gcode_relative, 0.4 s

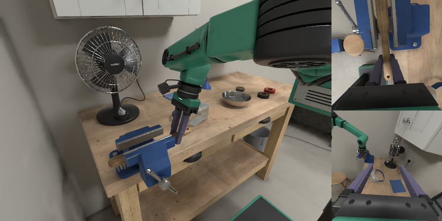R 427 -99 386, 21 96 -21, 97 -17 18, 80. L 281 419 89, 0 29 -96, 100 -1 0, 21. Camera -70 666 414, 75 -46 -47, -53 -85 -3

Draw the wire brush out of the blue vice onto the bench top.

T2 G91 G1 X-0.9 Y-0.8 Z2.9 A0.0 B0.0 C0.0 S0.3
